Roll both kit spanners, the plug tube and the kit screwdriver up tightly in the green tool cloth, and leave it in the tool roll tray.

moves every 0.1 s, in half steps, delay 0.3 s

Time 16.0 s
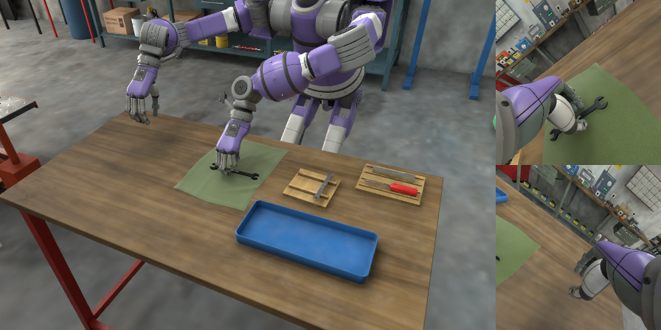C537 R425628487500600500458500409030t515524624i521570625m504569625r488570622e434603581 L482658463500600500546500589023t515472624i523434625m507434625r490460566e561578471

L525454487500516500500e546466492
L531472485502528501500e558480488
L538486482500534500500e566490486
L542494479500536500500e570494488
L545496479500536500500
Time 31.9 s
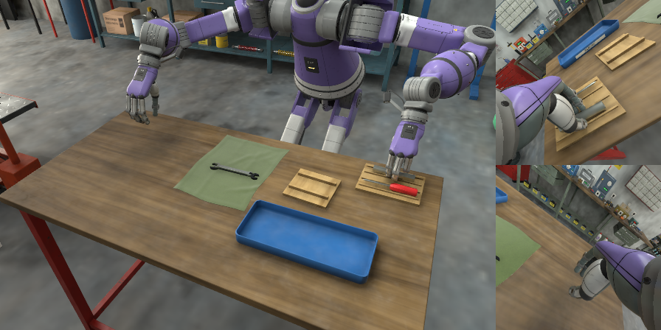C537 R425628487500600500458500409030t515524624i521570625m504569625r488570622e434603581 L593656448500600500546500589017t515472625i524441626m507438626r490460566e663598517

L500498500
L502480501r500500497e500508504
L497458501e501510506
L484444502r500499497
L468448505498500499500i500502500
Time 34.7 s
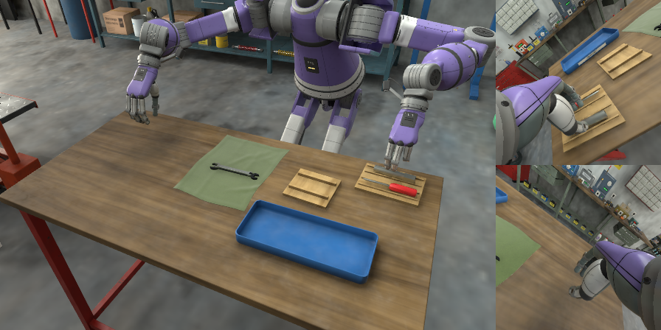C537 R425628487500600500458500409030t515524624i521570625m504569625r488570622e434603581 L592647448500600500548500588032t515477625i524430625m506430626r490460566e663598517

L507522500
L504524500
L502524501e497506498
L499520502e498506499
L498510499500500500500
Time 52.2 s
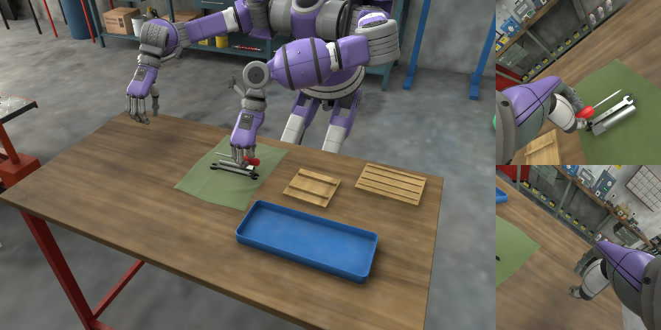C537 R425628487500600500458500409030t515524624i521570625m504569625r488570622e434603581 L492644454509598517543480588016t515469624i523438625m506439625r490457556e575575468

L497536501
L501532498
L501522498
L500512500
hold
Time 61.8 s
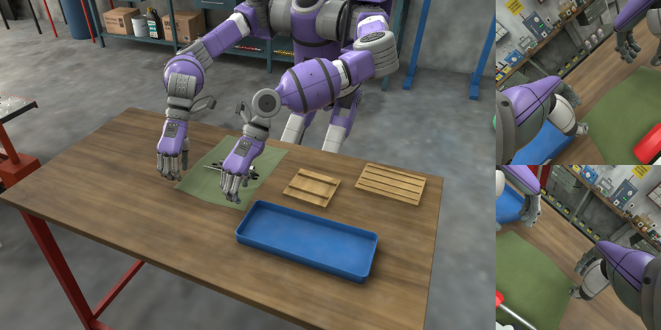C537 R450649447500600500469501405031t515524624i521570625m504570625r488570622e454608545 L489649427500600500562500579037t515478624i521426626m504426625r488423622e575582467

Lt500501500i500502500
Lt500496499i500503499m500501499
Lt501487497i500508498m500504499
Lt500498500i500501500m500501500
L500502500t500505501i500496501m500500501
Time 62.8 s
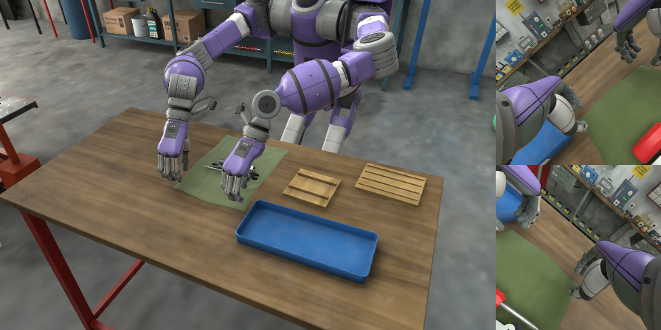C537 R451651448500600500469500405031t515524624i521570625m504570625r488570622e454609546 L489651428500600500562500579031t515476624i521430625m504430625r488430622e575583467

R502524504 L504524505
R502524504 L501524503
R501522503 L499520502
R499514502 L499514502
L500504500
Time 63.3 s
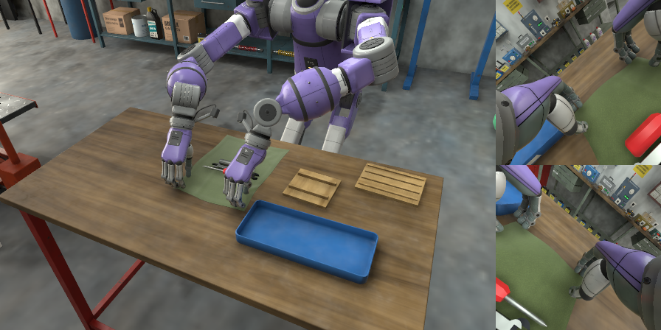C537 R452657449500600501469501405031t515524624i521570625m504570625r488570622e454613547 L490657429500600500562500579031t515476624i521430625m504430625r488430622e575586467

R500506500500500500500
hold
Rt500502500i500498500m500498500r500497500 Lt500497500i500502500m500502500r500503500
Rt500505500i500496500m500495500r500495500 L500504500t500494500i500505500m500505500r500506500
Ri500495500r500495500 L500506500m500505500r500506500
Rt500505500i500495500m500495500r500495500 L500506500t500495500i500505500m500505500r500506500
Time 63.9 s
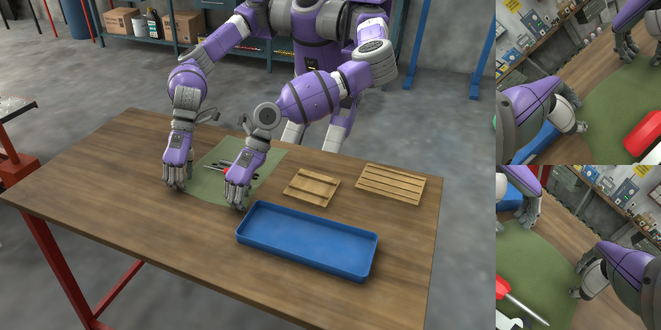C537 R452659449500600500469500405030t515524624i521569625m504569625r488570622e454613547 L490659430500600500562500579031t515476624i521430625m504430625r488430622e575587467

R499508502t500505500i500495500m500495500r500495500 Lt500495500i500505500m500505500r500506500
Rt500505500i500495500m500495500r500495500 L500508500t500495500i500505500m500505500r500506499
Rt500506500i500495500m500495500r500494500 Lt500494500i500505500m500505500r500506499
Rt500506500i500495500m500495500r500494500 Lt500494500i500506500m500505500r500506500
R498510499t500507499i500495500m500495500r500494500 Lt500493499i500506500m500505500
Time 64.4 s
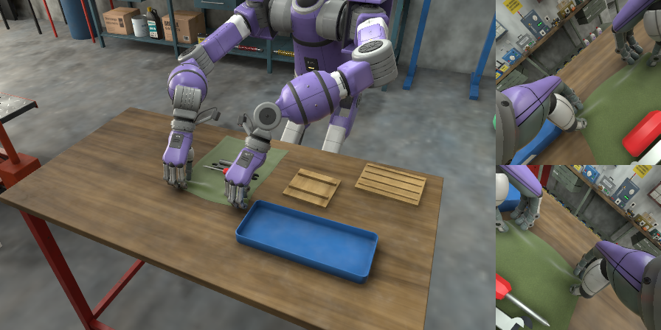C537 R452659449500600500469500405017t515529625i521562625m504561625r488561622e454613547 L490659430499600500562500579016t515469625i521438626m504439625r488440622e575587467

Rt500508499i500494500m500495500r500494500 Lt500493499i500506500m500505500r500505500
Rt500508499i500494500m500495500r500494500 Lt500493500i500506500m500505500r500505500
Ri500494500m500495500r500494500 L501510498t500495500i500507499m500505500r500505500
R499508502t500505500i500493499m500495500 L503510499t500494500i500507499m500506500r500504500
Rt500506500m500494500r500497499 Li499507498m500506499
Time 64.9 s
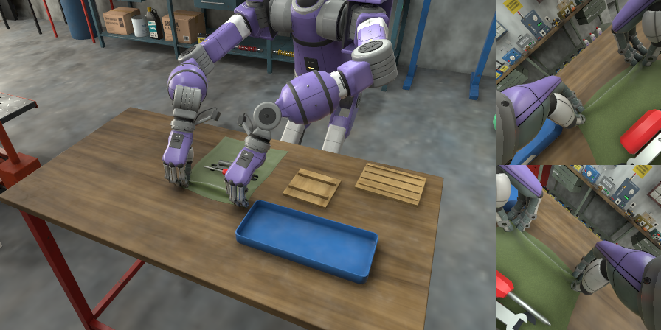C537 R452659449500600500469500405001t515537624i521554626m504553625r487552622e454613547 L490659430499600500562501579000t515461625i522445626m504446626r488449622e575587467

R499510502i500497499m500499500 Lt500491497m500503499
Rt501511497i499493498m500496498 L503508499t501482494i498512496m501505497
R498510503t502519493i498489496m500494497 Lt502476490i498515494m501506496
Rt502523490i498485494m501492496
Rt502523491 Lt502477491
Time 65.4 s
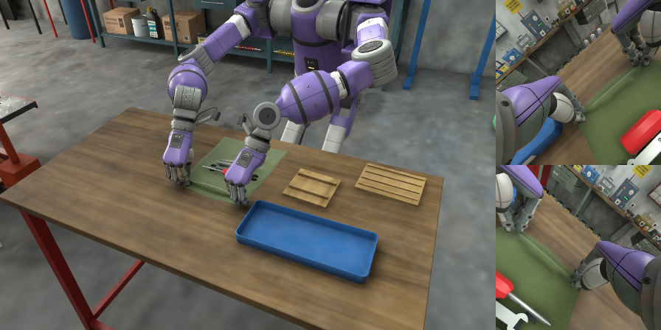C537 R452658449500600499469499405000t515538626i522551626m504550626r487547621e454613547 L490659430499600500562500579000t515460626i522447626m504450626r488453622e575587467

hold
Ri494488495
hold
hold
R501490506i499486494 L505492503
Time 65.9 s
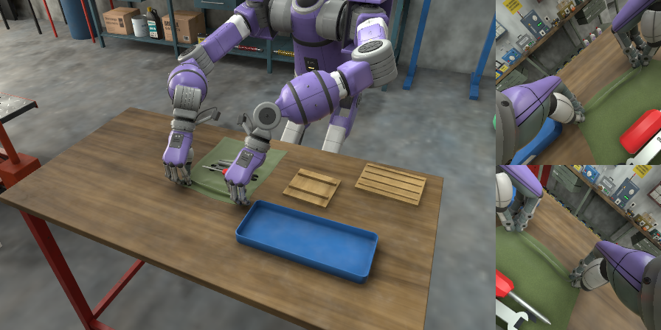C537 R452658449500600500469500405000t515539625i525549625m505549626r487547621e454613547 L490659430499600500562500579000t515460625i521447626m504450626r488453622e575587467

R502472511 L508472510499498497500
R506460513 L508458513
R508460513i493490495 L508458513
R505476508 L505474508
hold
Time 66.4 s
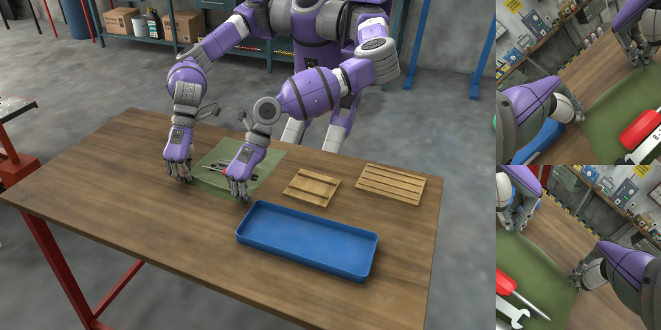C537 R453653451500600500469500405000t515540625i526547625m505550626r487547621e452612549 L491653432500600500561500579000t514460625i521447626m504450626r488453622e577584466

Ri498486494
hold
hold
hold
R506490516 L507490514
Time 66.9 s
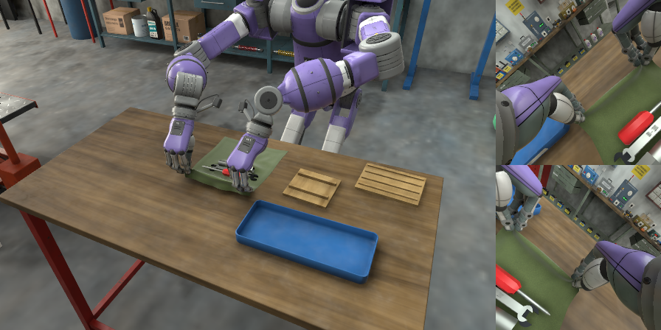C537 R453650452500600500469500405000t515540625i523550626m505550626r487547621e451610549 L491650433500600500561500579000t514460625i521447626m504450626r488453622e578582466

R514480533 L515480531
R523474548 L523474548e527476499
R530474560 L529476559e533470500
R533486564497498501500 L532490561497500501500
R532500561494498501500 L531506558495500504500
R527518551494500501500 L526522548495500504500
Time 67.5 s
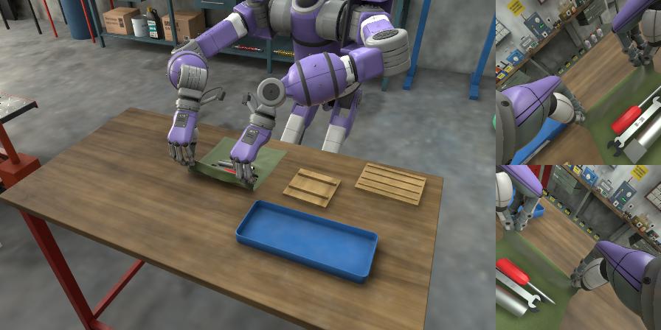C537 R457646460500600500469500405000t515540625i523550626m505550626r487547621e446610557 L495646440500600499561500579000t514460625i521447626m504450626r488453622e584578466

R522530540494500501500 L522530540495500504500
R517534530494500501500 L515532531495500504500
R513530525494500501500 L512528522496500502500
R506518513 L507516512
L502506504
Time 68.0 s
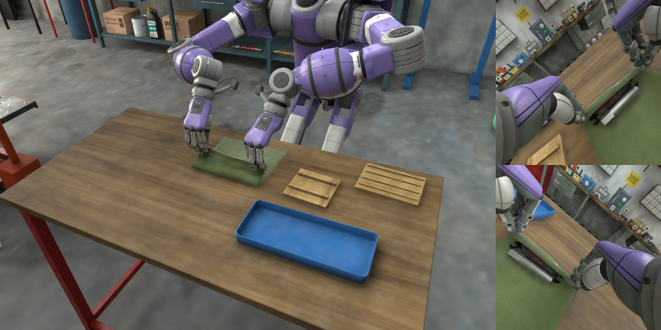C537 R465649473498600494469494405000t515540625i523550626m505550626r487547621e442615569 L502650454497600494561507579000t514460625i521447626m504450626r488453622e591581465

hold
hold
L500500500499500502500
hold
hold
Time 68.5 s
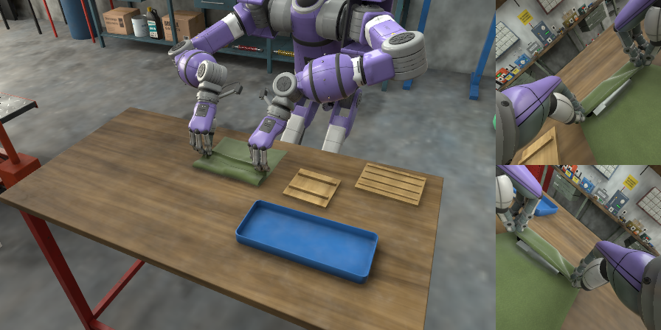C537 R466652476497600492470492405000t515540625i523550626m505550626r487547621e442617571 L504653456496600493561508579000t514460625i521447626m504450626r488453622e592582465

hold
hold
hold
R502500501
hold
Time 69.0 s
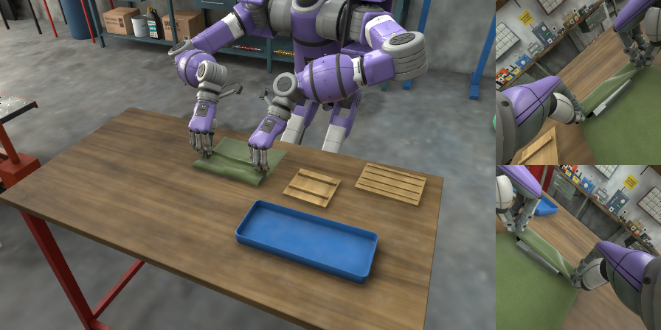C537 R466652476497600492470492405000t515540625i523550626m505550626r487547621e442617571 L503653456495600493561509579000t514460625i521447626m504450626r488453622e592583465

hold
hold
hold
Rt502516494i498492497m499498498r500504501 Lt502484494i500510496m500502498r499496500
Rt501500498i499508501m499509499r500511501 Lt501500498i500497499m500491500r499489501
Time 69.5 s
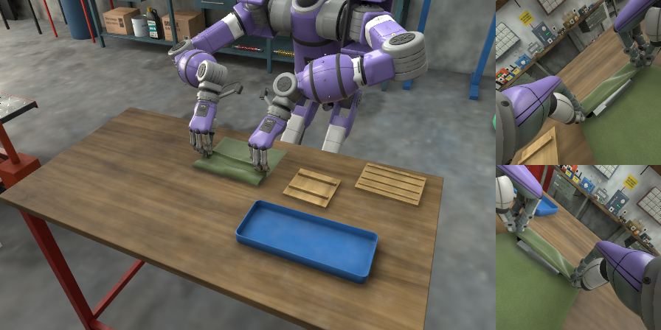C537 R466652476497600492470492405000t515540625i523550626m505550626r487547621e442617571 L504653456495600493561509579000t514460625i521447626m504450626r488453622e592583465

Rt501487499i499516501m499520501r499520501 Lt500514499i500491498m500481501r499481500
Rt501483500i499518500m500517500r500516500 Lt500518499i500484500m500484500r500485500
Ri499515499m500511500r501508499 Lt500516500i500485500m500489500r501492499
Ri499506499r501506499 Lt500507500i500492500r501494500
Rt500498500r500504500 Lm500499500
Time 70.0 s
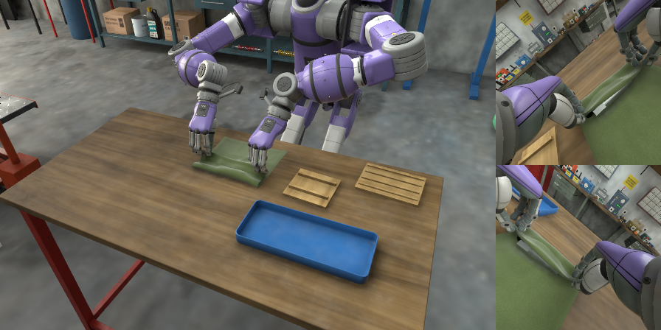C537 R466652476497600492470492405013t515534624i522561627m503563626r487562622e442617571 L504653456495600493561509579012t515466624i521441625m504436626r487438622e592583465

Lr500497500
hold
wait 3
R503496509 L505496510501500498500
R510492521503500499500 L512490522e504486500
R517488530504500498500 L518486531504502498500
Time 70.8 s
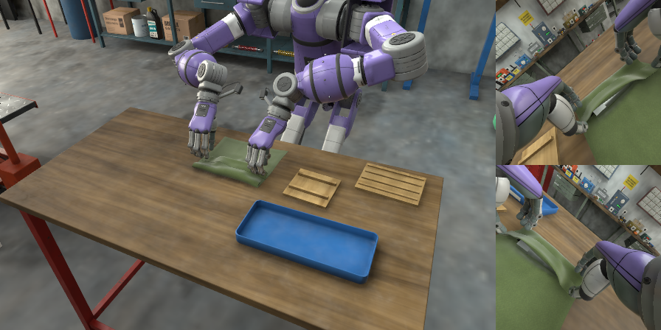C537 R466652476497600492470492405031t515523625i521570625m504570625r487570622e442617571 L504653456495600493561509579032t515477624i521430625m504430626r487430622e592583465

R520486535506500499500 L520486535505500496500
R526482545508500498500 L524484544508500495500
R531486558512500496500 L530488557509500494500
R532496568 L534496565506500494500e509488501
R531508570 L536510566
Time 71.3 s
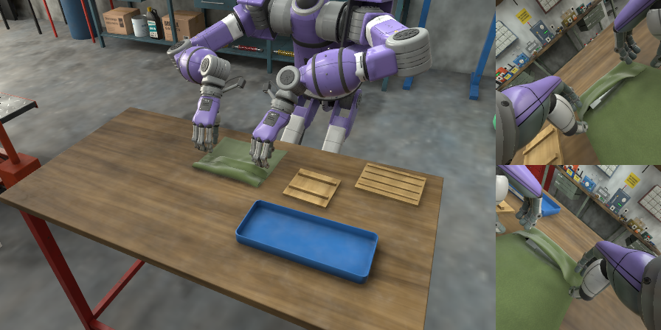C537 R469650482498600494469494405031t515523625i521570625m504570625r487570622e440617573 L507650462497600495561506579032t515477624i521430625m504430626r487430622e594580466

R525514561503500499500 L530516557
R519516544 L522516540
R511510524 L514510523
hold
hold
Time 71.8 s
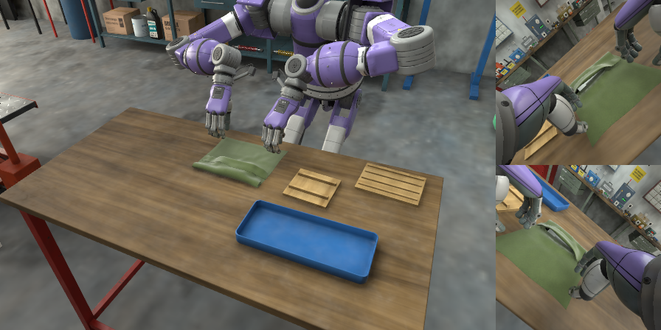C537 R478650500500600500469500405031t515523625i521570625m504570625r487570622e438617582 L516651480500600499561501579031t515477624i521430625m504430625r487430622e596581466

hold
R500514496 L499514497
R501528491 L499528494
R501530491 L497528493
R500526493 L498522496e493506500
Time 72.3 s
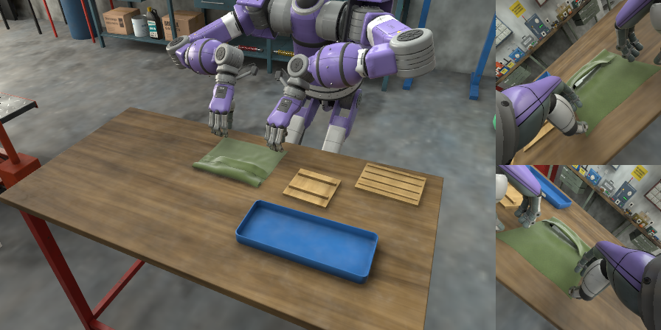C537 R479651502500600500469500405031t515523625i521570625m504570625r487570622e438617583 L518652481500600499561501579031t515477624i521430625m504430625r487430622e596582466

R500524496e508514505 L498520499502500501500
R501522498 L499520502
R500514500
L500506500
Rt500501500m501501500 Lm500499500
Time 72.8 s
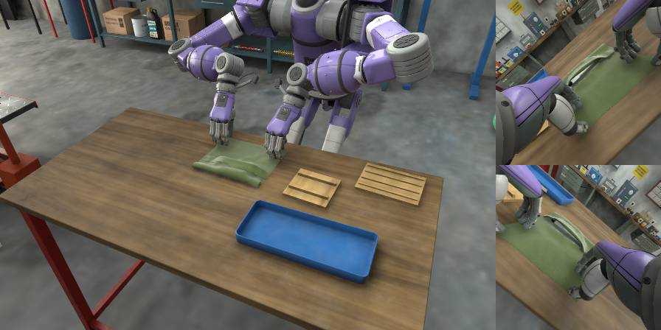C537 R479658500500600500469500405031t515523625i521570625m504570625r487570622e440620583 L517658480500600500561500579031t515477624i521430625m504430625r487430622e595584465

Lt501499500
Rt500504500i501498500m500497500r500497500 Lt501497500i500502500m500502500r500503500
R500506500t500506500i500495500m500496500r500495500 Lt501495500i500504500m500504500r500505500
Rm500495500r500495500 Lm500504500r500505500
Rt500506500i500495500m500495500r500495500 Lt500495500i500504500m500504500r500505500
Rt500505500i500495500m500495500r500495500 Lt500496500i500504500m500504500r500505500
